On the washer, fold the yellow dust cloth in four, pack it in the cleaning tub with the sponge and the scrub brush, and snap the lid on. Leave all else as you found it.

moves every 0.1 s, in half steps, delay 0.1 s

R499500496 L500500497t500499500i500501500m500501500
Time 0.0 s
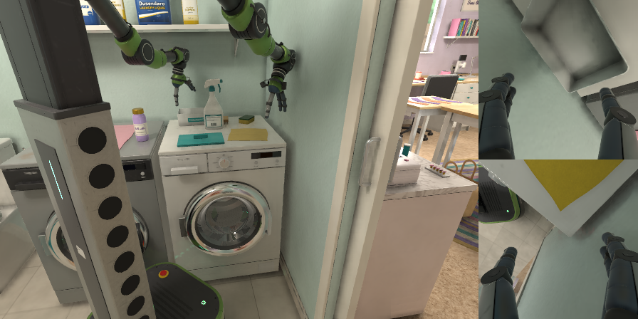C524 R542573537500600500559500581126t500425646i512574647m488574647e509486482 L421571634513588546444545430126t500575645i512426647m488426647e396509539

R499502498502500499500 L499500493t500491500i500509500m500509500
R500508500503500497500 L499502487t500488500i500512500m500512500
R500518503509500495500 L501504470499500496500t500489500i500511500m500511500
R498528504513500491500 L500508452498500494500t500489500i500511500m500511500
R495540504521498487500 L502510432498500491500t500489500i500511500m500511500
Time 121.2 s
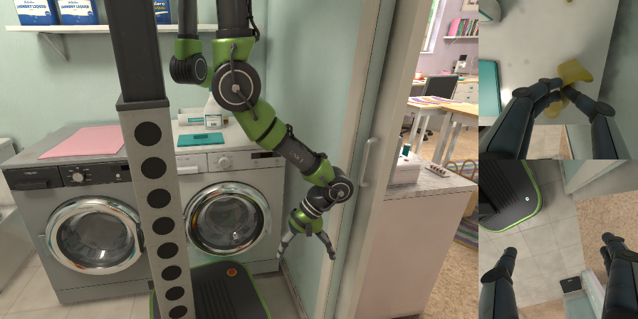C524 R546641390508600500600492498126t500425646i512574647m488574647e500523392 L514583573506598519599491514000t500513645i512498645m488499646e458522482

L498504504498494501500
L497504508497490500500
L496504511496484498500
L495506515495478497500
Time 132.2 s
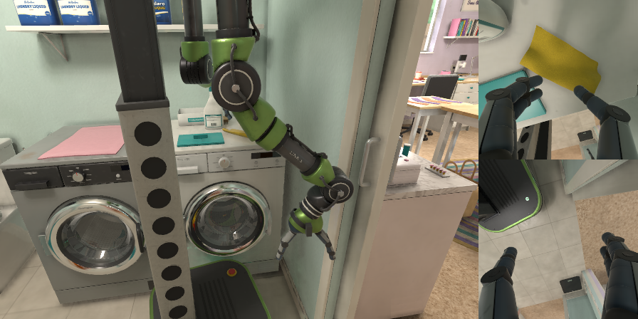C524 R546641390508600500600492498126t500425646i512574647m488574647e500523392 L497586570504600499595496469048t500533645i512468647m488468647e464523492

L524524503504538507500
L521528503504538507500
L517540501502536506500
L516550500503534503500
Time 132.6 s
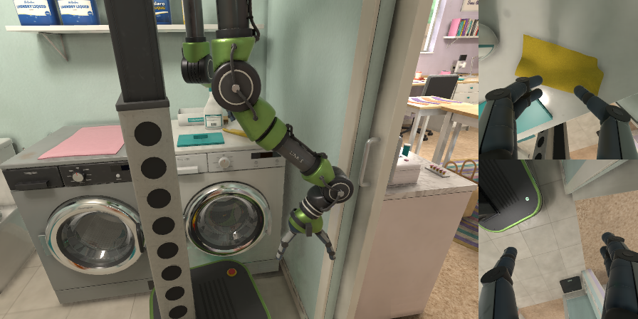C524 R546641390508600500600492498126t500425646i512574647m488574647e500523392 L501591571499600501586501449048t500533645i512468647m488468647e465523496

L513558499501530502500
L511562501500524500500
L507558502500518500500
L504554502
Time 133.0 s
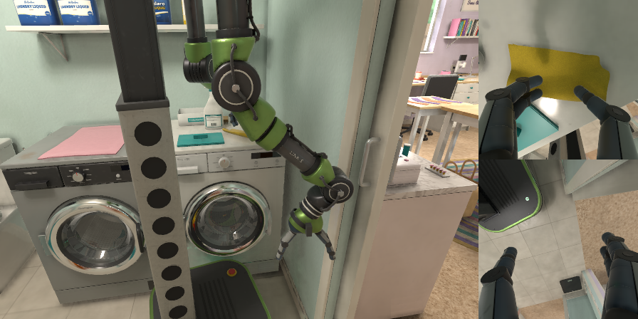C524 R546641390508600500600492498126t500425646i512574647m488574647e500523392 L503599571499600501579502439048t500533645i512468647m488468647e466523501

L502542499
L502530499
L499520498
L500512500
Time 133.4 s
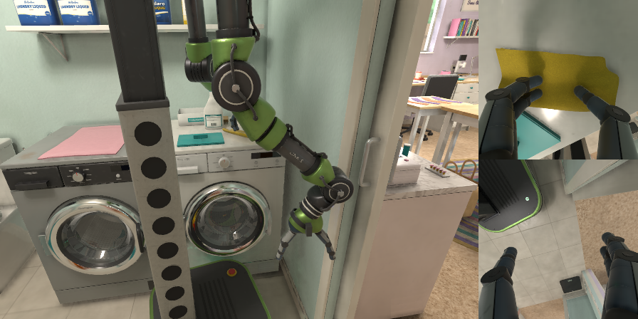C524 R546641390508600499600492498126t500425646i512574647m488574647e500523392 L503604571499600501578502437048t500533645i512468647m488468647e466523502

hold
hold
hold
hold
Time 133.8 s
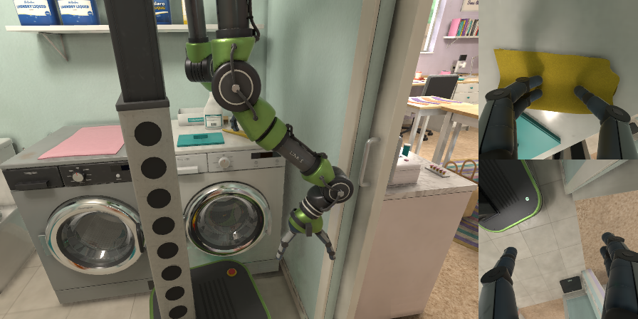C524 R546641390508600499600492498126t500425646i512574647m488574647e500523392 L503604571499600501578502437048t500533645i512468647m488468647e466523503

hold
L499508498
L499514498
L497516500
L497516500
L498516501
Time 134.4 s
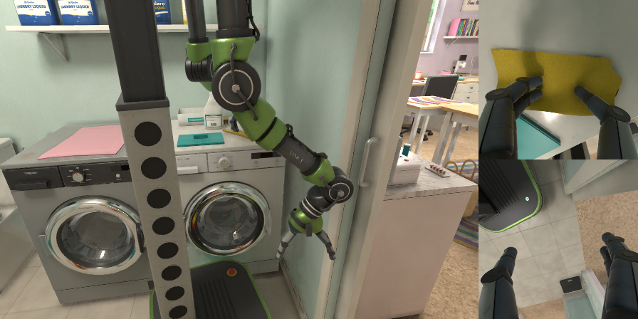C524 R546641390508600499600492498126t500425646i512574647m488574647e500523392 L503606571499600501578501437048t500533645i512468647m488468647e467523503

L500514500
hold
L499512498500500500500
hold
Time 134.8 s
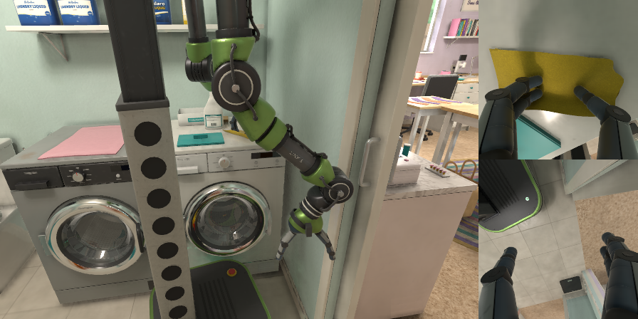C524 R546641390508600500600492498126t500425646i512574647m488574647e500523392 L503606571499600501578501437048t500533645i512468646m488468647e467523503

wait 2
Lt500496500i500505500m500505500
hold
Lm500505500
Lt500496500i500505500m500505500
Lt500496500i500505500m500505500
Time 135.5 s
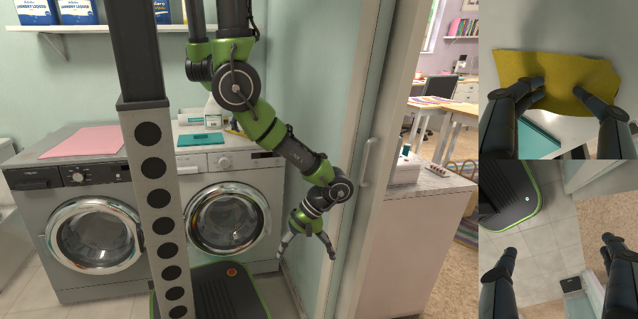C524 R546641390508600500600492498126t500425646i512574647m488574647e500523392 L503606571500600501578501437041t500530645i512472646m488472647e467523503

Lt500496500m500505500
Lt500496500i500504500m500505500
Lt500496500i500504500m500505500
Li500504500m500505500
